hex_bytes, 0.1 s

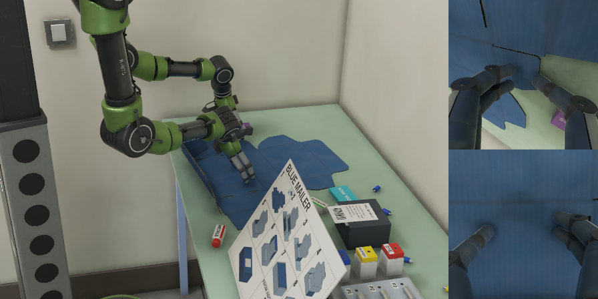R 53 1021 1711, 37 92 13, 42 -4 -90, 76, tips 0 -47 146, 12 46 147, -12 47 146. L 41 1018 1930, 32 87 -38, -23 46 86, 21, tips 0 20 145, 12 -18 147, -12 -18 146. Base. Camera 1043, 0 48 87, 100 0 0

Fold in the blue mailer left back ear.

7FD7FC7FB80080080066C8008008008008008008008008007FF7ED7FF800800800D72800800800800800800800800800800800800
